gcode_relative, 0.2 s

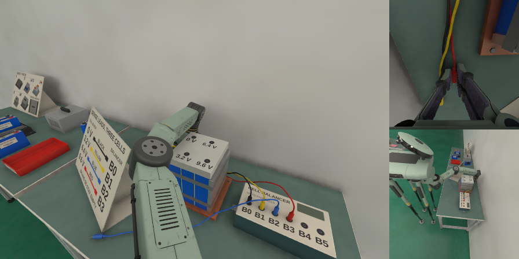R 840 318 21, -3 22 -98, -99 12 6, 12. Base. Head 21 32. Camera 240 32 569, 79 31 -52, 36 -93 0

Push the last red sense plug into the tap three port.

G91 G1 X10.3 Y0.5 Z24.5 A-2.5 B-1.9 C1.5 S0.0
